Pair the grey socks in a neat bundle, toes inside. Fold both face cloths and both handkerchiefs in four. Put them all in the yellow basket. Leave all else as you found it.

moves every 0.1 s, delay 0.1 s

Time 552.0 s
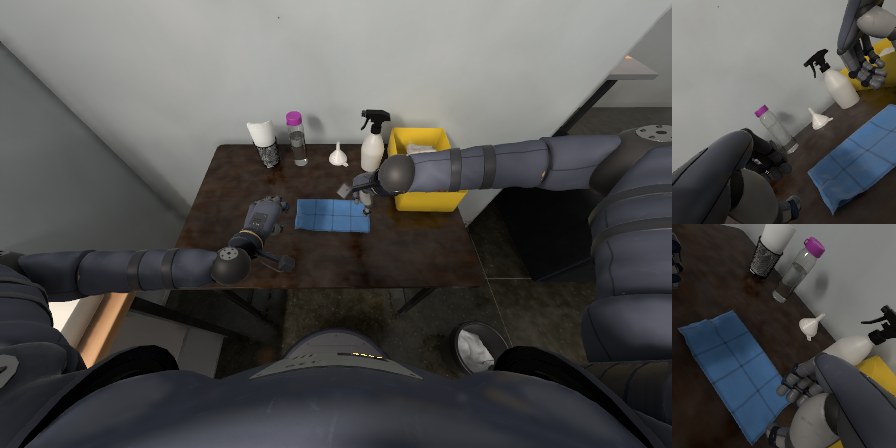C557 R519625348503600492466509594033t515523624i521571625m504571625r487571621l472573609e602551308 L464627338511585552483553417027t515474624i521432625m504432625r487431621l472430610e378578277 E500557

R492501506497491498500t500497500i500502500m500502500r500502500l500502500 L490493500498499501500
R491502506497489498500 L489494500498499501500
R491503507497487498500l500502500 L489494499498499500500e493488495
R491504507498486498500 L488494499497498500500
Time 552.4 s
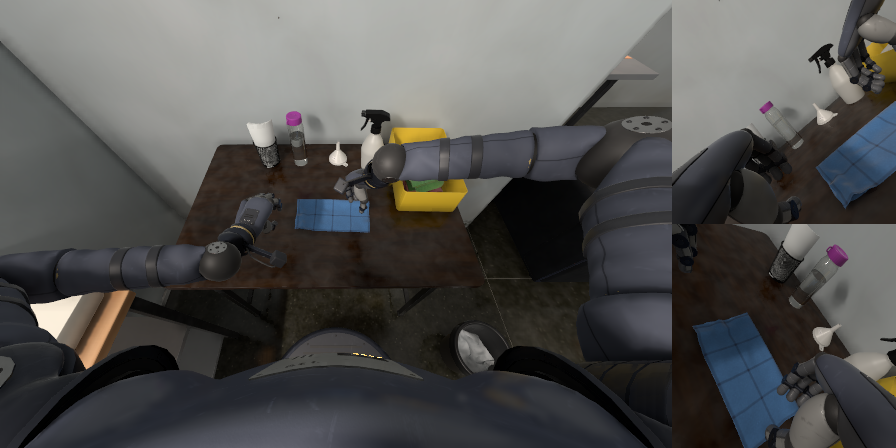C557 R516626350508599488453514587036t515521624i521572625m503573626r487573621l472575609e598549311 L459624338509587549483550415027t515474624i521432625m504432625r487431621l472430610e375574274 E500557

R491504507498484498500 L488494500497498500500t500503500i500497500m500498500r500498500l500497500
R490505506498483498500 L488494500498498500500
R490505506498484499500t500498500i500502500m501502500r500502500l500502500 L487495500498498500500
R490505505498484500500 L488495500497498500500
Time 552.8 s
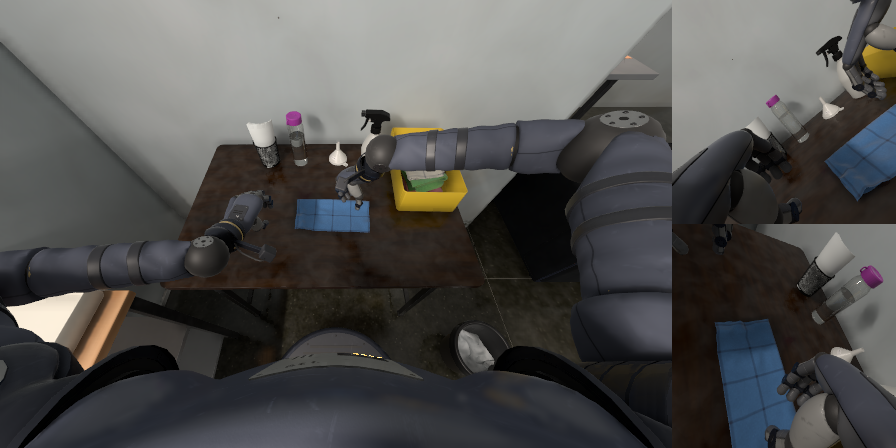C557 R511628354515598487432519570038t515520624i521573625m504573626r487574621l472576609e591549314 L453621338507589546486546413032t515477624i521429625m504430625r487429621l472427610e371568270 E500557

R491505504499484500500m500502500r500502500e490503504 L488495500
R492506504499485500500e490503504 L488496500498499501500
R493506504499487500500 L489497500497498501500
R493506504499487501500 L489497501
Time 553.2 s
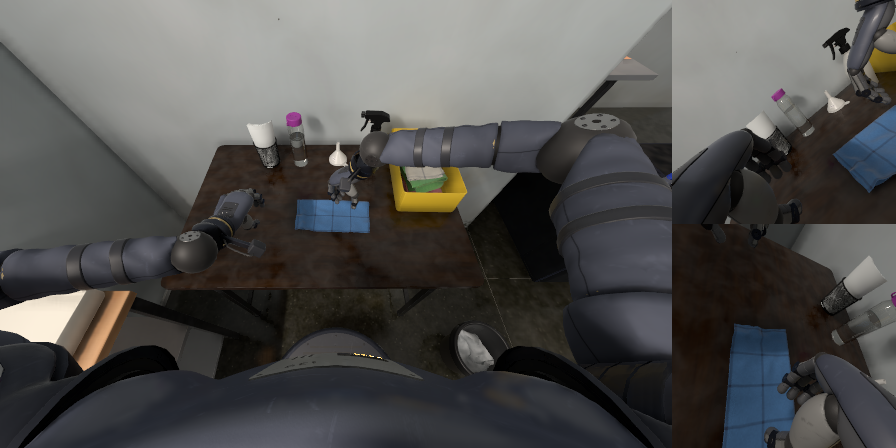C557 R508631355517598488419521555041t515519624i521575625m504575626r487575621l472577609e587551316 L448620338506590543488543411033t515477624i521429625m504430625r487429621l472427610e369565268 E500557

R494506504500487502500t500496500i500504500m500503500r500503500l500504500 L490495501498499500500t500504500i500497500m500496500r500496500l500496500
R494508502501487503500 L490496500497499500500
R494508503501488504500r500503500 L490497500498499500500
R495509503501488505500 L489497501498499500500
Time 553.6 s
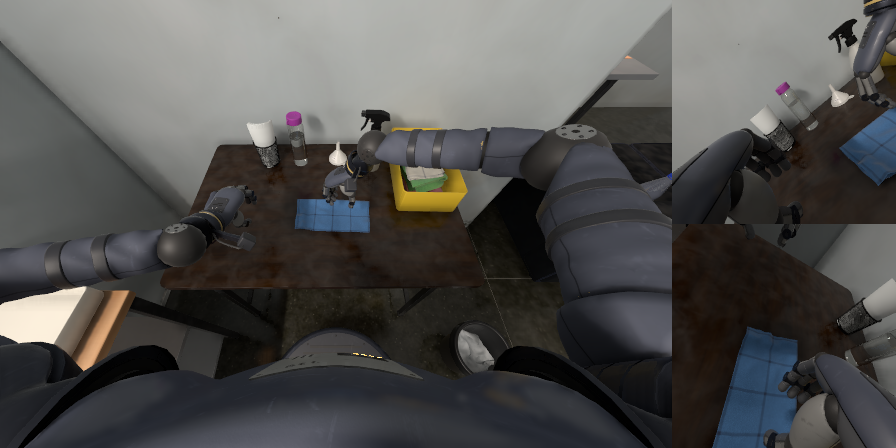C557 R504634357515599492408517535048t515515624i521578625m504578626r487578621l472581609e584557316 L443618338505592540490540409039t515480624i521426625m504426625r487426621l472423610e367561263 E500557

R495509503502487505500 L490497501498499500500
R495510502502487505500 L490497500498499501500
R495510502502488506500 L490498500497499501500
R496510502502488506500 L491498501498499500500
